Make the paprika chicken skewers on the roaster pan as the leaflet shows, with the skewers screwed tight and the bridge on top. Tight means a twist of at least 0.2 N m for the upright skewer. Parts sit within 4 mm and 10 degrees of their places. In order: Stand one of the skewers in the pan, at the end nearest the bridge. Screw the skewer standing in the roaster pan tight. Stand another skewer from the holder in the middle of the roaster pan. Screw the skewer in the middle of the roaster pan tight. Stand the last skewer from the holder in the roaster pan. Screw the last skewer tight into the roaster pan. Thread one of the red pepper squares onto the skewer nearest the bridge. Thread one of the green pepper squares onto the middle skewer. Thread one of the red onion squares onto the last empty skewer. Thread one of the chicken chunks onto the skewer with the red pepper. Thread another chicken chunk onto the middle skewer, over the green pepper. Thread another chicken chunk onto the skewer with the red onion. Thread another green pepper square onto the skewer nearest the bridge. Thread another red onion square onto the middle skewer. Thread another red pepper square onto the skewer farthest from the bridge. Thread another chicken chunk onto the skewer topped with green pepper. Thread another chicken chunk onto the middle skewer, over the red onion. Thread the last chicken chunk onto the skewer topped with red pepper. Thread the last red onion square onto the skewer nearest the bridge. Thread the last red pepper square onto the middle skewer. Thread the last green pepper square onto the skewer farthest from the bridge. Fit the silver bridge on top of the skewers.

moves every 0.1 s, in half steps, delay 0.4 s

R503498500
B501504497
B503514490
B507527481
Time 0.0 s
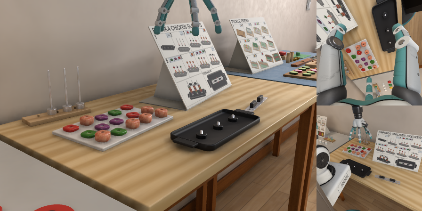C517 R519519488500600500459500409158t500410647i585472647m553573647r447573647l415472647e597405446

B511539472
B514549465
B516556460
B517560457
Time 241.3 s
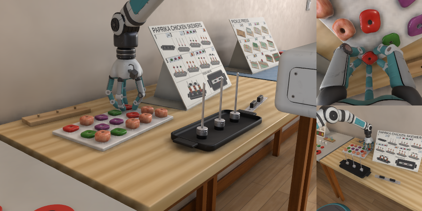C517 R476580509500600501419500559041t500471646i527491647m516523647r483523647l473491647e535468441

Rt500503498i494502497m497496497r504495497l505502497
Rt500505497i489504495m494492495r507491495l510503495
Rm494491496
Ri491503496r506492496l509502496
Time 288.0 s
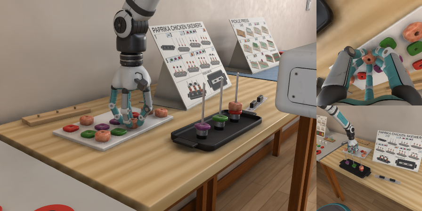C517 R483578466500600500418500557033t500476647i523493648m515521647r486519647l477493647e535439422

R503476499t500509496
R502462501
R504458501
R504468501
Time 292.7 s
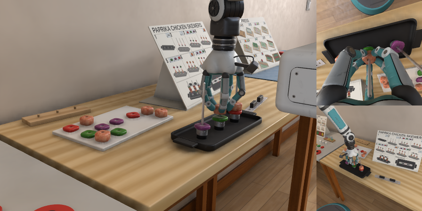C517 R543569466500600500405500531029t500478647i521493647m514519647r487519646l479493647e567417421

Rt500499500i501500500r499501500
Rt500497500i503499500m502502500r498502500l497499500
Rt500493499i507497499m504505499r496505500l494498499
Ri506498499
Rt500497499i503499499m502502500r498503500l497499500
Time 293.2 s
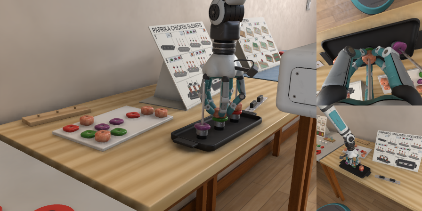C517 R543570466500600500405500531033t500476647i523493648m514521647r486520646l477493647e566419423

Rr499500501
Rt500501500r500499500
hold
hold
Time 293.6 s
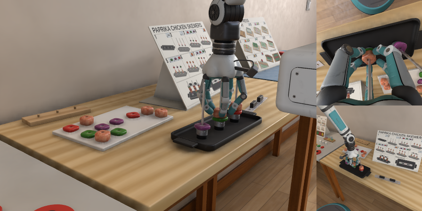C517 R543570466500600500405500531043t500470647i528491647m517524646r483524646l473491646e566419423

R503480499
R503460499
R501430498
R501404498
R498390499
R489396500
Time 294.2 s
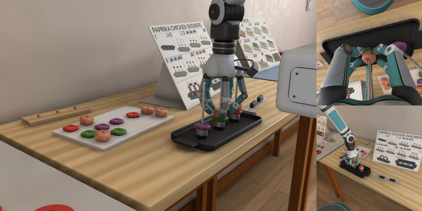C517 R543569466500600500405500531043t500470646i528491647m518524647r483524646l472491647e567418422

R454436504
R415482505498502499500
R394514505498504499500
R389524506500504500500
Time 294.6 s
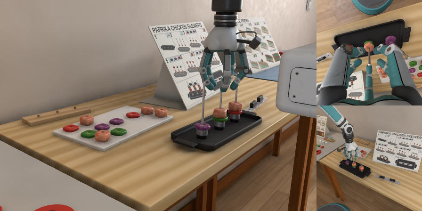C517 R542548466500600500405500531043t500470646i528491647m518524647r483524646l472491647e575407405

R392528504
R394530503499504502500
R396532504
R394532503
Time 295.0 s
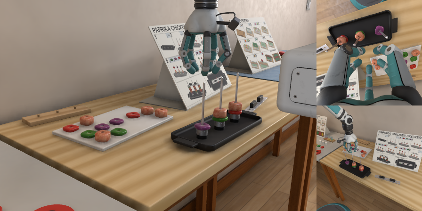C517 R527543467500600500405500532043t500470646i528491647m518524647r483524646l472491647e569410407

R394534503501500503500
R396536504
R398538505501498503500
R397538506
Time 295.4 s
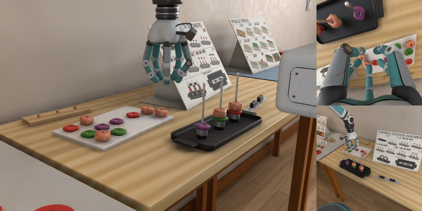C517 R501551468501600500406501535043t500470646i528491647m518524647r483524646l472491647e551421415

R398538509501496503500
R401538508499496502500
R412536508499496502500
R424530508501496503500
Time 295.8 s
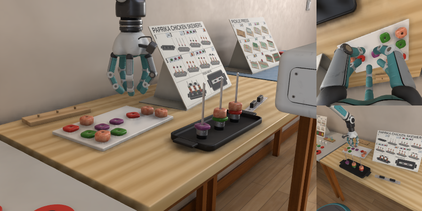C517 R480558469501600500406501534043t500470646i528491647m518524647r483524646l472491647e541430418

R449520506
R471510504
R489502502
hold
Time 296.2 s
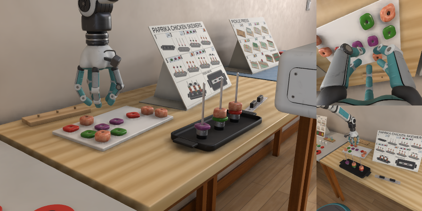C517 R459567471501600499405501532043t500470646i528491647m518524647r483524646l472491647e528447421

R503500499500498500500
hold
R502498501
hold
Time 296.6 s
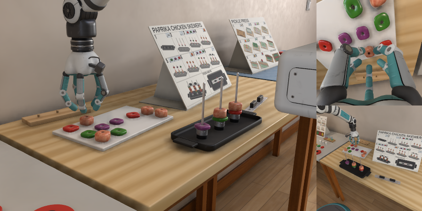C517 R451570472500600500405500531043t500470646i528491647m518524647r483524646l472491647e524455422

hold
hold
hold
hold
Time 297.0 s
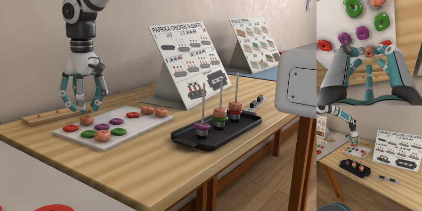C517 R450570472500600500405500530043t500470646i528491647m518524647r483524646l472491647e523456422

R504496501
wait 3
R504506501
R504516501
R503528503
R503532503
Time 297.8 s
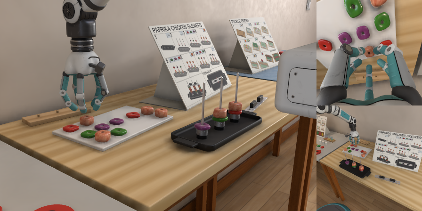C517 R451570472500600500405500530043t500470646i528491647m518524647r483524646l472491647e524455422

R504528501
R504518500
R504510500
hold
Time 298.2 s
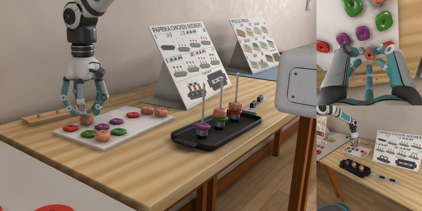C517 R451574472500600500405500530043t500470646i528491647m518524647r483524646l472491647e523458423

hold
Rt500501500i498500500m499498500r501499500l502501500
Rt500505500i495501500m497496500r503497500l505502500
Rm497496500
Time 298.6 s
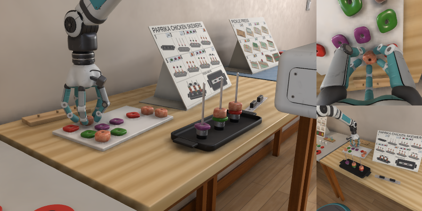C517 R451578472500600500405500530043t500470646i528491647m518524647r483524646l472491647e522461423

Rt500505500i495502500m497496500r503496500l505501500
Rt500505500i495502500m497496500r502496500l505501500
Rt500502500i495502500m499499500r502496500l505502500
Rt500499499i500500499r503496500l500500499
Rt500502500i497501499m498497499r501499500l503501499
Rt500506498i493502497m495493497r503496498l507502497
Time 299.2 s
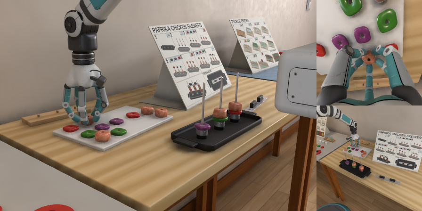C517 R451578472500600500405500530035t500475647i524492647m515521647r485521646l477493647e522461423

Rt500509497i488504495m493489495r505493495l512504495
Rt500510495i486505493m491488493r507490494l515504493
R503494499l514504493
R503482499
